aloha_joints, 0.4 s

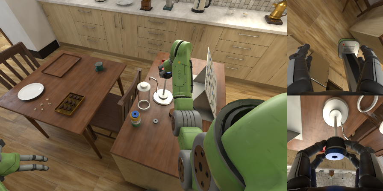R joints 29 11 51 58 146 115 43, 608 -470 234, 43 -15 -89, 33 94 0, 42, tips 19 -28 147, 18 30 146, -18 29 146, -18 -26 146. L joints 18 -36 94 59 70 -159 142, 416 307 201, 0 0 -100, 0 -100 0, 126, tips 18 74 147, 18 -74 147, -18 -74 147, -18 74 147. Torso joints 837. Base. Head -28 50. Camera 102 -37 799, 57 -30 -77, -47 -88 0
[0.318, -0.627, 1.635, 1.034, 1.222, -2.783, 2.475, 1.00, 0.018, 0.074, 0.147, 0.018, -0.074, 0.147, -0.018, -0.074, 0.147, -0.018, 0.074, 0.147, 0.509, 0.195, 0.897, 1.020, 2.549, 2.014, 0.753, 0.33, 0.019, -0.028, 0.147, 0.018, 0.030, 0.146, -0.018, 0.029, 0.146, -0.018, -0.026, 0.146, 0.837, 0.000, 0.000, 0.000, -0.489, 0.871]

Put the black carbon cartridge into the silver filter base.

[0.318, -0.627, 1.634, 1.034, 1.222, -2.783, 2.475, 1.00, 0.018, 0.074, 0.147, 0.018, -0.074, 0.147, -0.018, -0.074, 0.147, -0.018, 0.074, 0.147, 0.507, 0.185, 0.882, 1.029, 2.561, 1.990, 0.767, 0.22, 0.019, -0.013, 0.143, 0.018, 0.009, 0.140, -0.018, 0.010, 0.141, -0.018, -0.009, 0.141, 0.837, 0.000, 0.000, 0.000, -0.487, 0.871]
